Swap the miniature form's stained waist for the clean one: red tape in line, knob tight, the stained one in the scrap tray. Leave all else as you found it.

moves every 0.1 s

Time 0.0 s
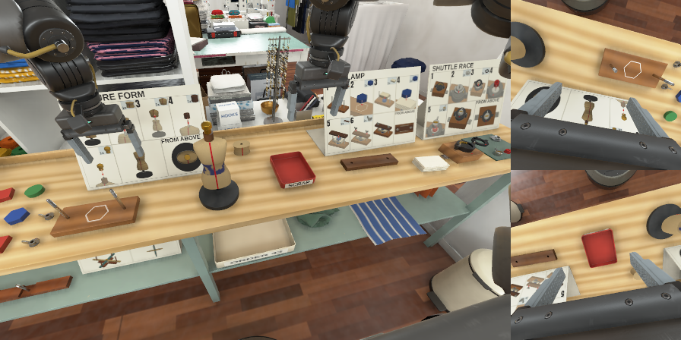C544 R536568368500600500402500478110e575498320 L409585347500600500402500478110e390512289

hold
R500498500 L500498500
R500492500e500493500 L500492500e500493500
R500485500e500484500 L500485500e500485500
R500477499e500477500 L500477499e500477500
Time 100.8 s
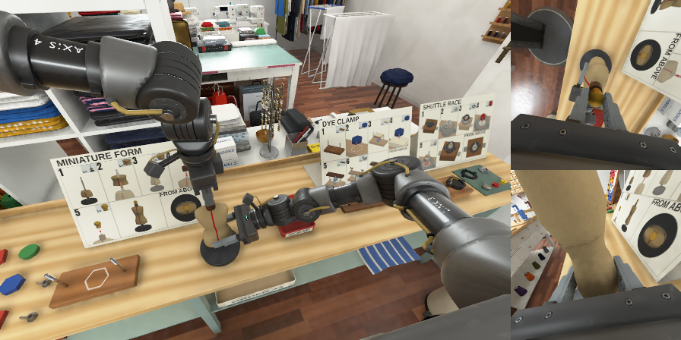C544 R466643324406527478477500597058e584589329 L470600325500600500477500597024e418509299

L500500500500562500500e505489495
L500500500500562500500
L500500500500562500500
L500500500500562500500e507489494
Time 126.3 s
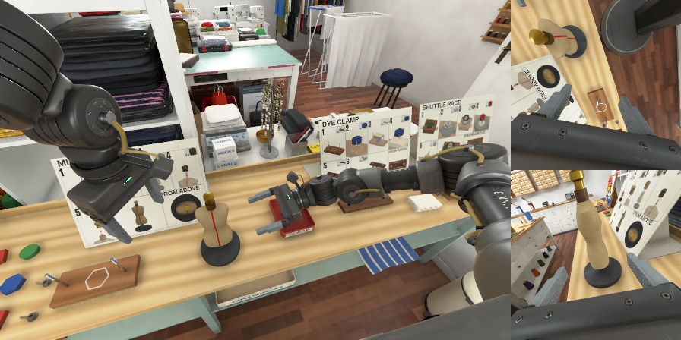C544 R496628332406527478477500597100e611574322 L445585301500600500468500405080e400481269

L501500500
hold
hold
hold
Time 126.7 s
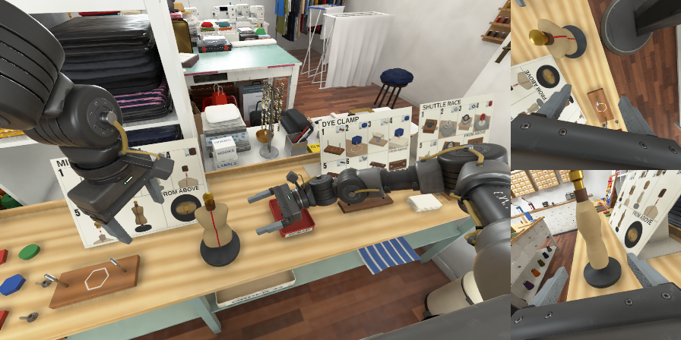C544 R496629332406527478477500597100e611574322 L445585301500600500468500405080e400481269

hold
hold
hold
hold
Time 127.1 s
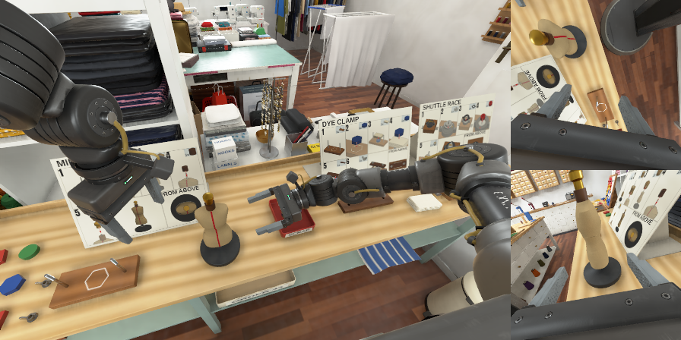C544 R496629332406527478477500597100e611574322 L445585301500600500468500405080e400481268

hold
hold
hold
hold
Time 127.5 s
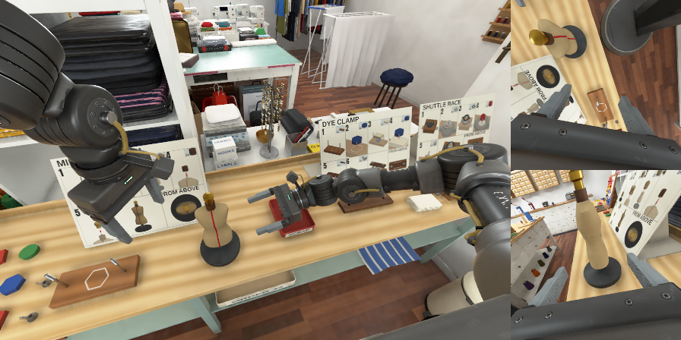C544 R496629332406527478477500597100e611574322 L445585301500600500468500405080e400481268

done
